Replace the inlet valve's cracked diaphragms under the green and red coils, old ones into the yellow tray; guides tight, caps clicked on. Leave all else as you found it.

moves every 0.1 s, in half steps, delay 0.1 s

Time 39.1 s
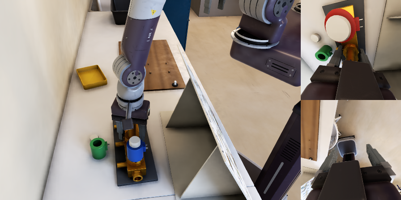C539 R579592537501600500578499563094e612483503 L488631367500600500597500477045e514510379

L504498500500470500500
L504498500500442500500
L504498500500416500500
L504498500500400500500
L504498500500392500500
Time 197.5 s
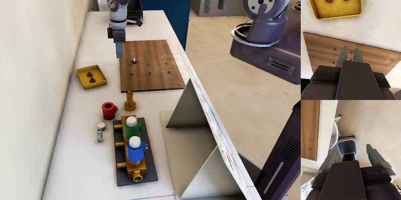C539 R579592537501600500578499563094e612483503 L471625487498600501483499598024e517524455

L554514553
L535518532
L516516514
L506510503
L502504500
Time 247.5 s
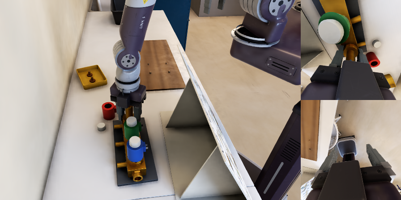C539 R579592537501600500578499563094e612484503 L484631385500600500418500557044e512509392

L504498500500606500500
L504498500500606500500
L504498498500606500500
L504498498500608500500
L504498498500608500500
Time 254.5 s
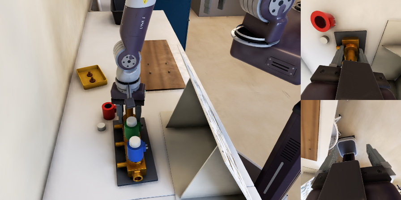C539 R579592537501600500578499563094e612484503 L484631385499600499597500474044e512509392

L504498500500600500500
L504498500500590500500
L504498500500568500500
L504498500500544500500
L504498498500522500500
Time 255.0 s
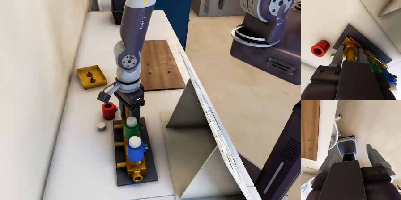C539 R579592537501600500578499563094e612484503 L484631385499600500552500415044e512509392

hold
hold
hold
L504498500500498500514
L504498500500492500510
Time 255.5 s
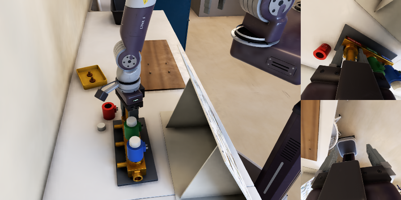C539 R579592537501600500578499563094e612484503 L484631386499600500548500412046e512509392

L504498500500470500500
L502498498500444500500
L500498498500418500500
L500498500500402500500
L502498500500396500500
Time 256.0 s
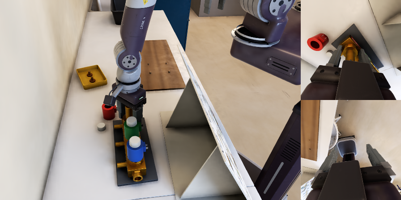C539 R579592537501600500578499563094e612484503 L485631385500600500587500451054e512509392

L504498500500396500500
L504498500500394500500
L502496500500394500500
L502496498500394500500
L502498498500394500500
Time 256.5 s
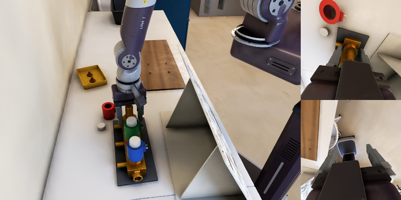C539 R579592537501600500578499563094e612484503 L485631385500600499590500543054e512509392

L502498500500394500500
L502498500500394500500
L502498500500396500500
L502498500500394500500
L502498500500396500500
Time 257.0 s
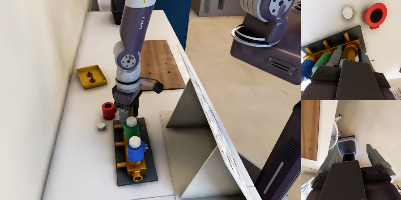C539 R579592537501600500578499563094e612484503 L485631385500600499516501599054e512509392

L504498500500396500500
L504498500500394500500
L502498500500394500500
L502498500500394500500
L502498498500396502500
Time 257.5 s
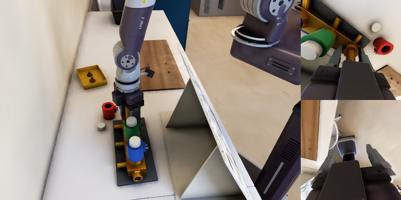C539 R579592537501600500578499563094e612484503 L485631386501600500429501570054e512510392

L502498498500400502500
L502496500500408500500
L504496500500430500500
L502498500500456500480
hold
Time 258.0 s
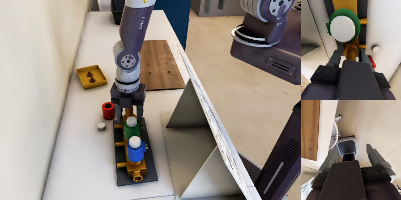C539 R579592537501600500578499563094e612484503 L485631385501600500400501506054e512509392

L502498500500502500500
L504498500500530502500
L504498500500558502500
L504498500500582500500
L504498500502598500500
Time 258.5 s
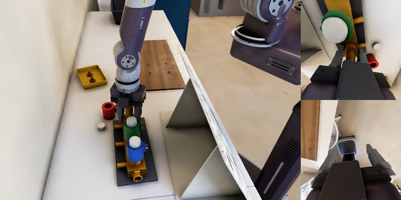C539 R579592537501600500578499563094e612484503 L485631385500600499408500540044e512509392

L504498500500606500500
L504498500500606500500
L504498498500606500500
L504498498500606498500
L504498498500606498500
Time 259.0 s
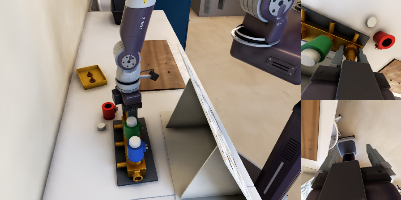C539 R579592537501600500578499563094e612484503 L485631386500600500490500600044e512509392

L504498498500606500500
L504498498500606500500
L504498498500606500500
L504498498500608500500
L504498498500606500500
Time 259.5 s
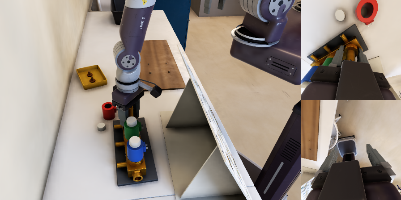C539 R579592537501600500578499563094e612484503 L485632386500600500570500571044e512509392

L504498498500606500500
L504498498498606500500
L504498498498606500500
L504498498500606500500
L504498498500606500500
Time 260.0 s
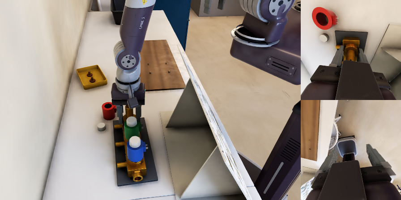C539 R579592537501600500578499563094e612484503 L485632386500600499599500483044e512509392

L504498498500606500500
L504498498500600500500
L504498498500588500500
L504498498500566500500
L504498498500544500500
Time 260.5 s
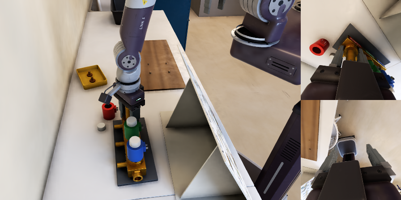C539 R579592537501600500578499563094e612484503 L485632386500600500552500415044e512509392

L504498498500522500500
hold
hold
L504498500500496500514
L504498500500490500510
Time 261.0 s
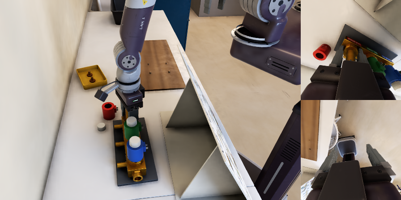C539 R579592537501600500578499563094e612484503 L485632386500600500548500412058e512509392

L502498498500468500500
L500498498500444500500
L502498500500418500500
L502498500500402500500
L502496500500396500500
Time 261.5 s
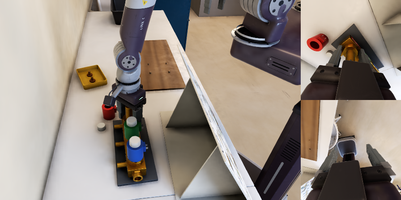C539 R579592537501600500578499563094e612484503 L485632385500600500587500451054e512509392

L502496498500394500500
L502498500500394500500
L502498500500396500500
L502498500500396500500
L502498500500394500500
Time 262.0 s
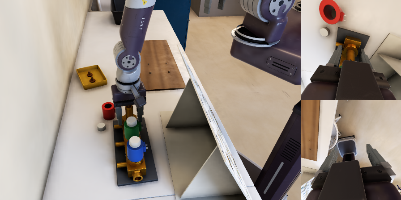C539 R579592537501600500578499563094e612484503 L485632385500600500586500551054e512509392

L504498500500394500500
L504498498500394500500
L502498498500394500500
L502498500500396500500
L502498500500396500500
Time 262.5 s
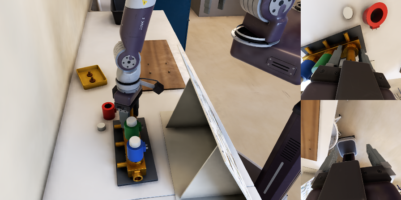C539 R579592537501600500578499563094e612484503 L485632385500600500508500600054e511509392

L502498500500394500500
L502498500500394500500
L502498500500394500500
L504498500500394500500
L504496500500394500500
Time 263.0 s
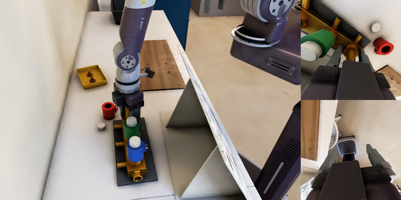C539 R579592537501600500578499563094e612484503 L485632385501600500429501570054e511510392

L502496500500400500500
L502498500500408500500
L502498500500430500500
L502498498500456502480
hold
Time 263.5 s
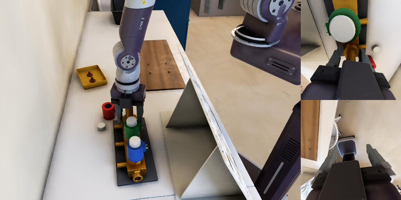C539 R579592537501600500578499563094e612484503 L485632385500600500400500507046e511509392

L502498500500502500500
L504498500500530500500
L504498500500556500500
L504498500500580500500
L504498500500594500500
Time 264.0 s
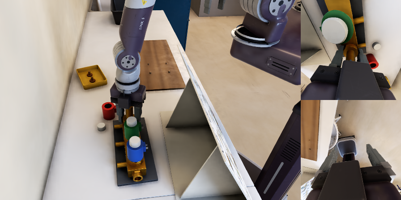C539 R579592537501600500578499563094e612484503 L485632385500600500408500539044e512509392

L504498500500600500500
L504498500500600500500
L504498500500600500500
L504498500500600500500
L504498498500600500500
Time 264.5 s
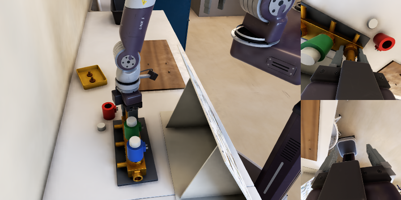C539 R579592537501600500578499563094e612484503 L484632385500600499474501597044e511509392

L504498498500600500500
L504498498500600500500
L504498498500600500500
L504498498500600500500
L504498498500600500500
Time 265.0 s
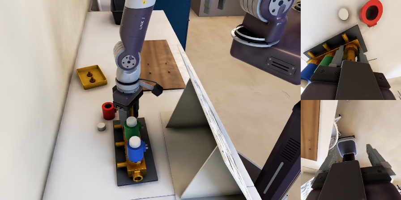C539 R579592537501600500578499563094e612484503 L484632386500600500561501579044e511509392

L504498498500594500500
L504498498500584500500
L504498498498566500500
L504498498498548500500
L504498498500528500500
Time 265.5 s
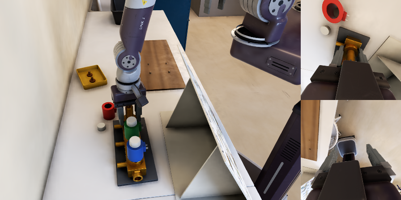C539 R579592537501600500578499563094e612484503 L485632386500600499597501524044e511509392

hold
hold
hold
L504498498500512500500
L504498498500526500500
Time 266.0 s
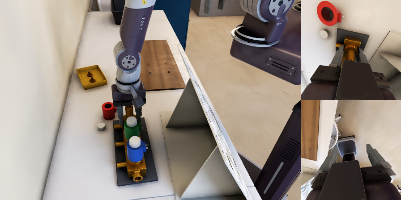C539 R579592537501600500578499563094e612484503 L485632386500600500599500513044e511509392

L504498498500534500500
L504498498500534500500
L504498498500532500500
L504498498500532500500
L504498498500534500500
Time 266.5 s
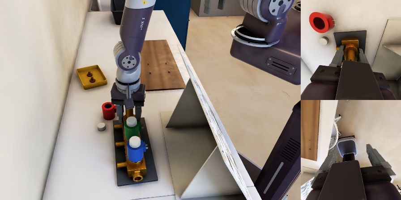C539 R579592537501600500578499563094e612484503 L485632386500600500599500486044e511509392

L504498498500534500500
L504498498500534500500
L504498498500532500500
L504498498500526500500
L504498498500518500500
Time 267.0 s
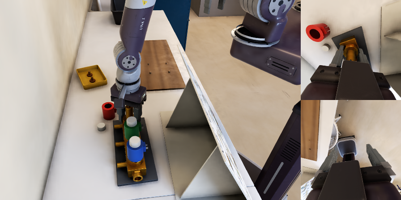C539 R579592537501600500578499563094e612484503 L485632386500600500591500459044e511509392

L504498498500514500500
L504498498500514500500
L502498500500498500500
hold
hold
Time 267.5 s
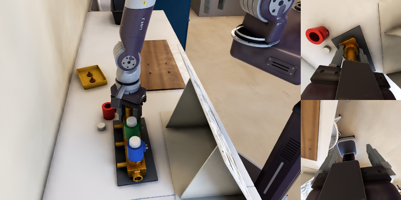C539 R579592537501600500578499563094e612484503 L485632386500600500590500456044e511510392

hold
hold
L502498500500500500514
L502498500500500500510
L502496498
L502484498
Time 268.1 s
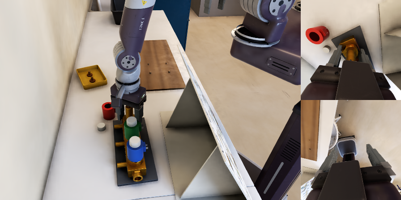C539 R579592537501600500578499563094e612484503 L485632386500600500590500456054e511510392

L504468500500496502500
L504458500500476502500
L502458502500454500500
L495464507502424498500
L484472514502402500505
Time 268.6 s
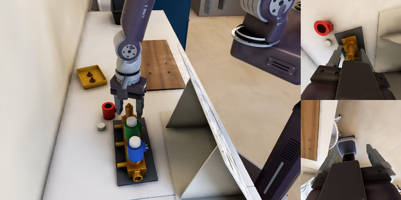C539 R579592537501600500578499563094e612484503 L484622387500600500600500497056e515502393

L478484520500390500500
L473494525500388500497
L473498527500386500500
L473498527502386500500
L473498527502386500500
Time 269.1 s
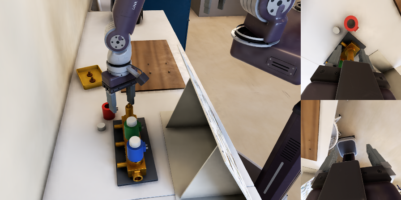C539 R579592537501600500578499563094e612484503 L477621392500600499563501577056e512503398

L473498527502386500500
L471500527500398500500
L471502527500416500500
L470508529500446500500
L473510527502472500500
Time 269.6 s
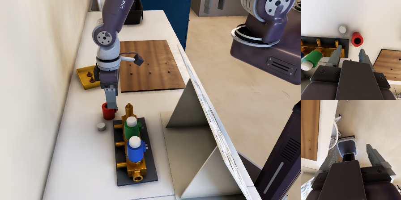C539 R579592537501600500578499563094e612484503 L468622400501600499487501599056e509507403

L482516520
L491516511
L495510505500500502500
hold
hold
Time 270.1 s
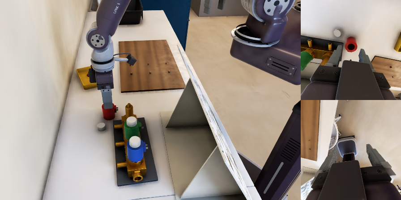C539 R579592537501600500578499563094e612484503 L465626403500600499483501598056e506511405

hold
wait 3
L502510500
L502524500
L502536500
L500538500
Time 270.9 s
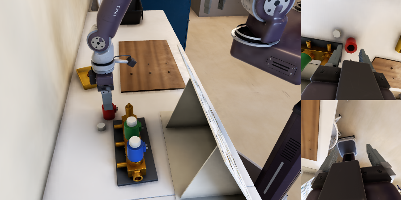C539 R579592537501600500578499563094e612484503 L465630403501600500483501599056e505515405

L500532500
L502520500
L504508500
hold
hold
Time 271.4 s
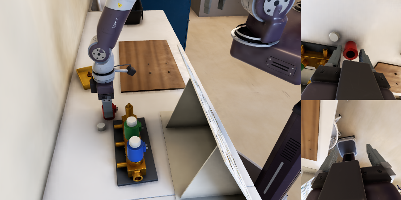C539 R579592537501600500578499563094e612484503 L465636403500600500483501599056e503519405

hold
L502498500500500500476
hold
hold
L502496498
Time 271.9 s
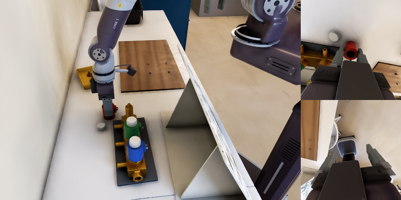C539 R579592537501600500578499563094e612484503 L465636403500600500483501599042e503520405

hold
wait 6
L504480500
L504460500
L506434499
L511414493
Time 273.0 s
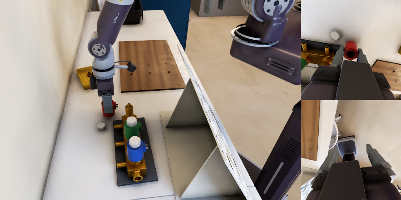C539 R579592537501600500578499563094e612484503 L466626403500600499483501599042e506513405

L518402488
L527402479
L538410468
L551422458
L562444449
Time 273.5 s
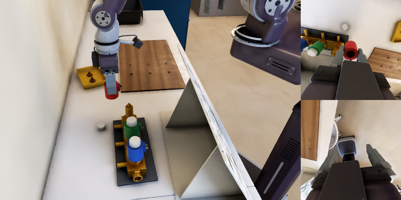C539 R579592537501600500578499563094e612484503 L473606396500600500483500599042e517494401

L567464443
L558484452500500500500
L542500465
L524520481
L511534491
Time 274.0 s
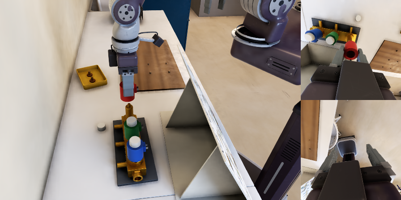C539 R579592537501600500578499563094e612484503 L485603386500600500483500599042e524488395

L504532498
L504522500
L504508500
L504500498
hold
